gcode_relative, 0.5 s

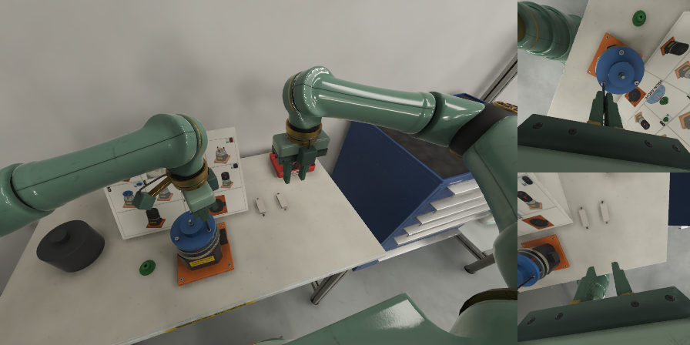R 416 -214 263, 0 0 -100, -3 -100 0, 30. L 398 17 232, 0 0 -100, 97 24 0, 4. Base. Camera 120 -25 628, 66 -21 -72, -31 -95 0

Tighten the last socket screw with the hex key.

T2 G91 G1 X-0.4 Y0.4 Z7.7 A0.0 B-0.1 C12.8 S0.0
